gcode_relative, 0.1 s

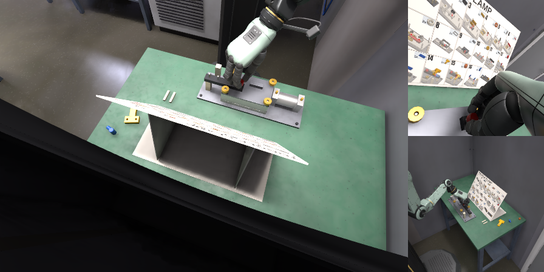R 494 106 919, 2 -1 -100, 76 -65 2, 12, tips 19 40 149, 30 71 150, 9 71 149, -14 51 68. Base. Camera 914 135 1405, -37 -14 -92, -33 94 -1

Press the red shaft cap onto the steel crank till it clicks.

G91 G1 X0.4 Y0.5 Z-0.1 A0.0 B0.0 C0.0 S0.5
